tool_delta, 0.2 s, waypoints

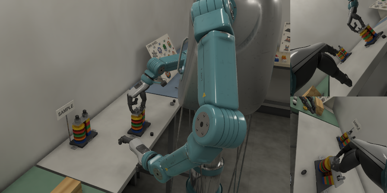R -41 584 1063, 0 100 0, -94 0 -35, 17, tips 16 24 125, 15 68 126, 7 44 70. L -57 628 782, -41 77 49, 49 64 -59, 96, tips 15 12 123, 21 -106 124, 4 -106 125. Base. Camera 710, 0 44 90, 100 0 0

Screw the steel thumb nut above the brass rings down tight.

R500500500500500500496t485504500i514496500m500500499 B500500500
